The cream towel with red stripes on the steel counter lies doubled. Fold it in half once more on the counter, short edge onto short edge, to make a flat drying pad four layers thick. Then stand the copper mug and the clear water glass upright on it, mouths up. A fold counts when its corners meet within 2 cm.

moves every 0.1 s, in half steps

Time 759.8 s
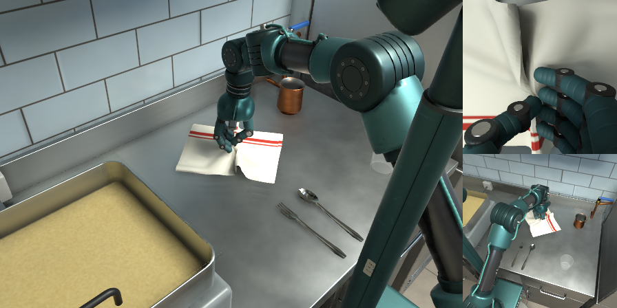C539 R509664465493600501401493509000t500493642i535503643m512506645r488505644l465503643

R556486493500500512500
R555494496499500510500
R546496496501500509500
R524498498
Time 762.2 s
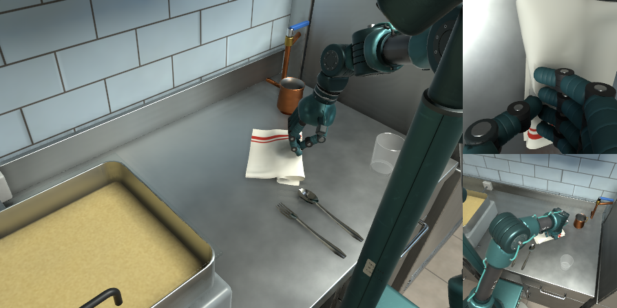C539 R552662461476597502403476509000t500493642i535503643m512506645r488505644l465503643

hold
hold
R503492501501500502500
R506484499
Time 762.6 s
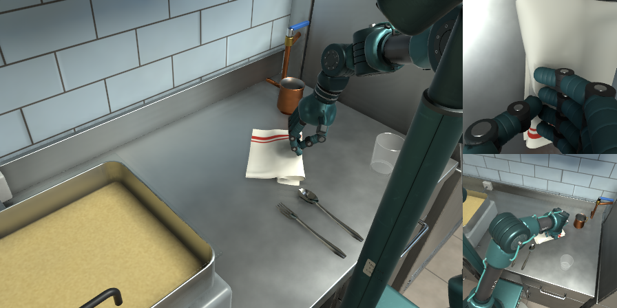C539 R553661461476597502403476509000t500493642i535503643m512506645r488505644l465503643

R511476498500500504500
R511474498500500504500
R509474499500500504500
R506478499
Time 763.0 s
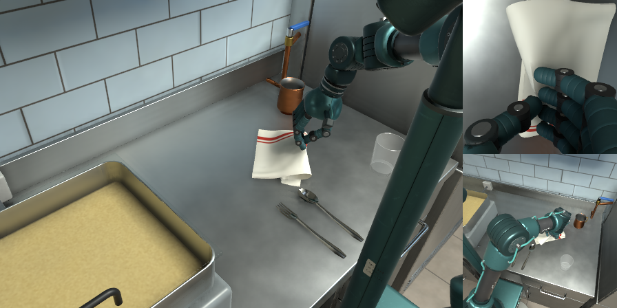C539 R554657460473596503404473509000t500493642i535503643m512506645r488505644l465503643

R504488500
hold
hold
R500500500
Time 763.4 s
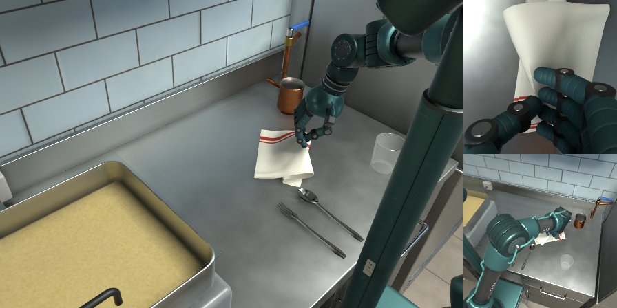C539 R555656460473596503404473509000t500493642i535503643m512506645r488505644l465503643

hold
R497502499499500498500
R491508501499500494500
R480516502499500487500
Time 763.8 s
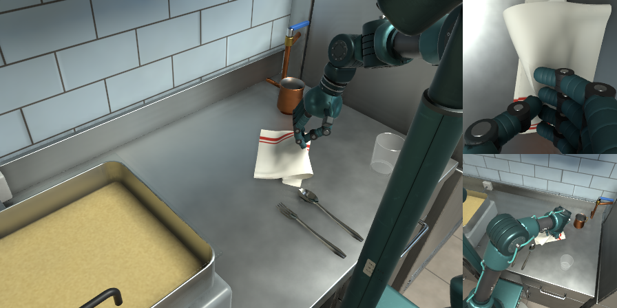C539 R554656460474597502404474509000t500493642i535503643m512506645r488505644l465503643

R471524503499500478500
R467528503498500473500
R469532502498500473500
R475530501499500478500
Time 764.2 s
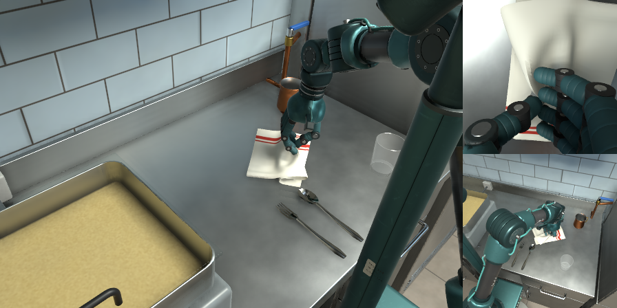C539 R549662461491600501401491509000t500493642i535503643m512506645r488505644l465503643

R482526501499500482500
R489518502
R494508501500500496500
hold
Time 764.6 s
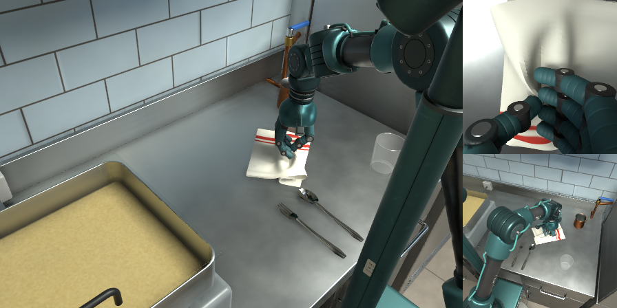C539 R547665461498600500400498509000t500493642i535503643m512506645r488505644l465503643

hold
hold
hold
hold
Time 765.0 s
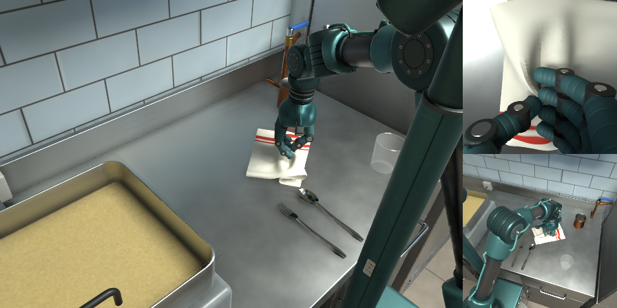C539 R547665461498600500400498509000t500493642i535503643m512506645r488505644l465503643

hold
hold
hold
hold
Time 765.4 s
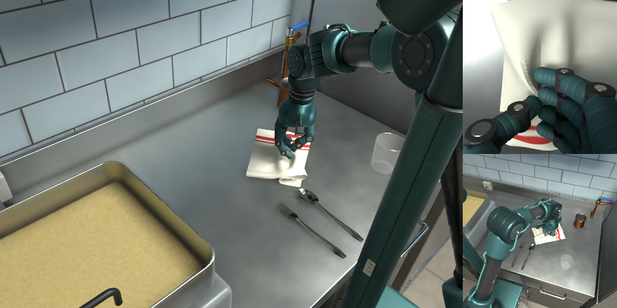C539 R547665461498600500400498509000t500493642i535503643m512506645r488505644l465503643

hold
hold
hold
hold
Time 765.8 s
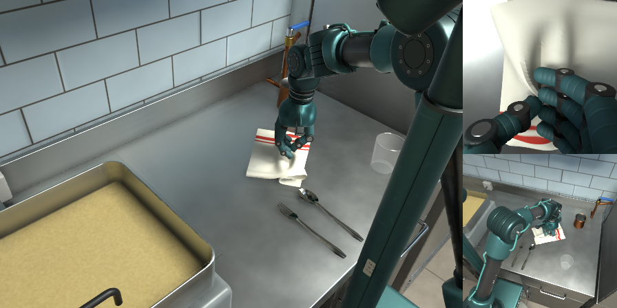C539 R547665461498600500400498509000t500493642i535503643m512506645r488505644l465503643

hold
hold
hold
Rt500493503i500509504m500506502r500508503l500509504
